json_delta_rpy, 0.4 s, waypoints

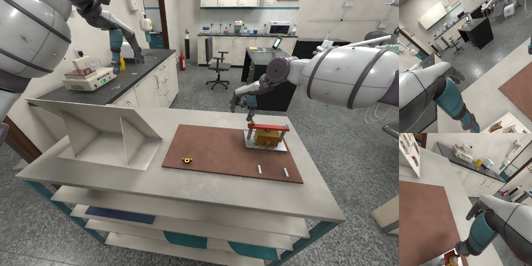R 868 15 130, 0 0 -100, 56 83 0, 47, tips 23 13 153, 21 105 155, 9 55 92. L 736 460 348, 0 0 -100, -100 0 0, 119, tips 21 14 152, 30 -130 154, 6 -130 154. Camera 223 25 507, 75 22 -63, 29 -96 0

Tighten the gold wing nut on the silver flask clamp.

{"right": {"position": {"x": -5.9, "y": -6.3, "z": 15.1}, "rotation": {"roll": 0.0, "pitch": 0.0, "yaw": 1.1}, "grip": 0.30, "thumb": {"thumb_x": 0.4, "thumb_y": 8.6, "thumb_z": -15.3}, "index": {"index_x": 1.5, "index_y": -9.2, "index_z": -13.1}, "middle": {"middle_x": 0.0, "middle_y": 0.0, "middle_z": -0.3}}, "left": {"position": {"x": 0.3, "y": -0.4, "z": 0.1}}}
